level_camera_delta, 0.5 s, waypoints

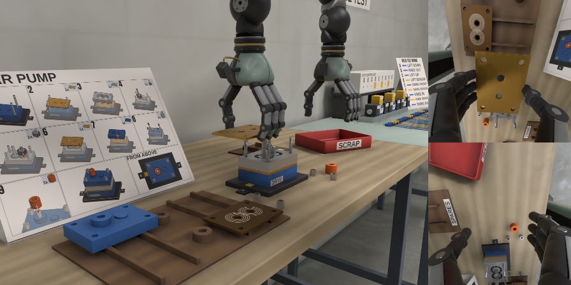R 307 144 1025, 0 100 0, 74 0 -67, 103, tips 0 -61 145, 23 59 147, 0 59 147, -23 59 147. L 68 136 757, 0 100 0, -74 0 67, 78, tips 0 49 145, 23 -47 147, 0 -47 146, -23 -47 146. Base. Camera 287, 0 21 98, 100 1 0

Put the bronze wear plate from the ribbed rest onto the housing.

R501500500500500500501t500500500i500500500m500500500r500500500 L560508610501500500485t500467494i500520498m500519498r500519498 B500500500
